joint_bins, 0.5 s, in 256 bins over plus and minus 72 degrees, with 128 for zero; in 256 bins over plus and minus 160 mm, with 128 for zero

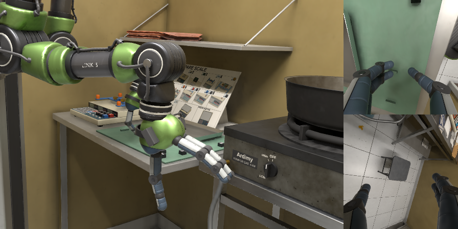R joints 35 -21 117 0 -100 0, 334 -397 150, 48 -34 -81, 66 -47 59, 126, tips 0 -75 146, 12 74 147, -12 74 147. L joints 28 -14 99 -1 -112 2, 306 353 62, 19 13 -97, -85 -48 -23, 30, tips 0 24 145, 12 -23 147, -12 -23 146. Torso joints 843. Base. Camera 185 -1006 423, 17 96 -21, 99 -16 5

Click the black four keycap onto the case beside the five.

128 128 128 128 128 128 255 128 128 128 128 128 128 128 128 128 96 138 118 146 127 163 60 128 128 128 128 128 128 128 128 128 128 128 128 128
